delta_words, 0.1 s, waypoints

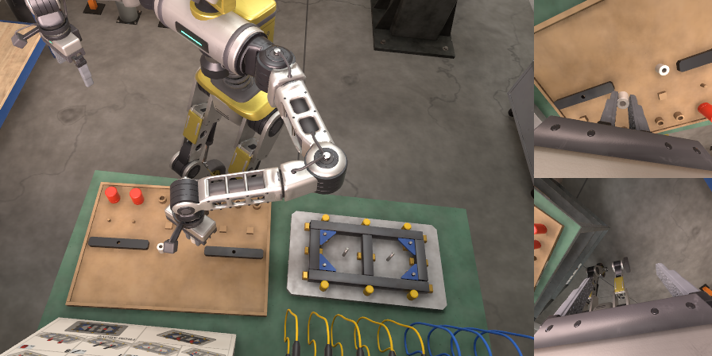R -462 806 804, 0 100 0, -75 0 66, 110. L -125 947 397, -1 100 0, -82 -1 58, 19. Base. Camera 1032, 5 85 52, 100 -6 0

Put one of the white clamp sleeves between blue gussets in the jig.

R right 0 L right 48 up 17 near 3 tipaway 0 close 19 B500500500
